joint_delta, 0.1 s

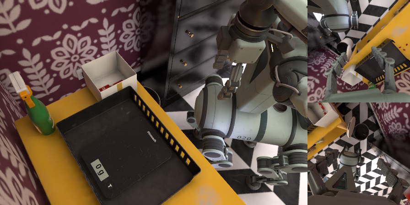R joints 142 26 -104 86 132 -101 58, 478 -77 1070, 8 2 -100, 0 -100 -2, 116. L joints 17 128 24 118 -33 99 -133, 305 275 1034, 4 -10 -99, -15 98 -10, 80. Torso joints 206. Camera 426 675 1466, 6 -57 -82, -99 -16 4

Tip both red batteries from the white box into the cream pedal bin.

R535523501500488500484500 L602431419519483508597475
